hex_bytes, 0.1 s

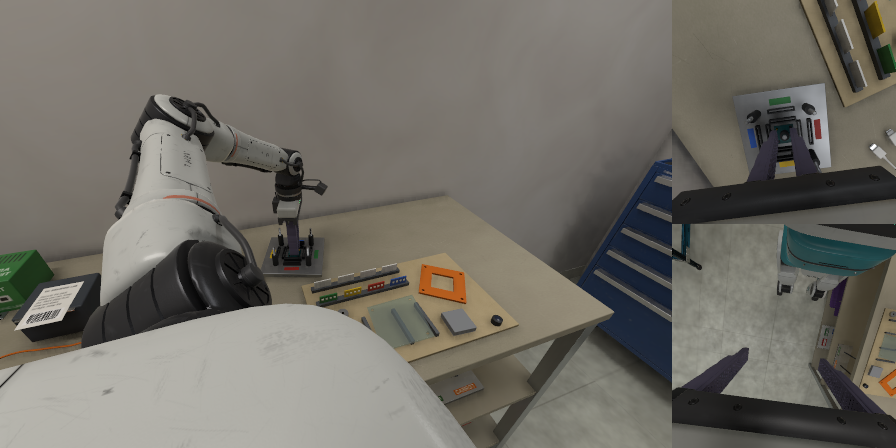R 319 187 -83, 0 100 0, -34 0 94, 128. L -120 504 654, 0 100 0, 0 0 -100, 23. Base. Head 70 33. Camera 1393, 0 54 84, 100 0 0

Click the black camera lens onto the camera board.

80080080080080080000080380C70B800800800D2E800800800800800
